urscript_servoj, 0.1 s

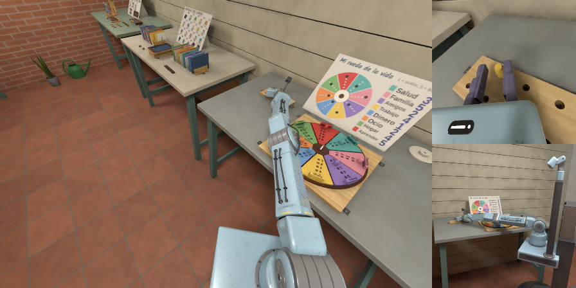R joints -5 87 -45 21 -30 -4 -103, 978 -39 896, 98 -11 -19, -11 -99 0, 27. Torso joints 464. Base. Camera 16 197 1448, 64 11 -76, 16 -99 0
servoj([-0.0911, 1.5142, -0.7806, 0.3691, -0.5211, -0.0697, -1.8011])
rq_move(158)
set_torso([0.464])
set_base([0.000, 0.000, 0.0000])

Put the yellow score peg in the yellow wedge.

servoj([-0.0894, 1.5106, -0.7633, 0.3717, -0.5304, -0.0704, -1.8007])
rq_move(253)
set_base([0.000, 0.000, -0.0002])
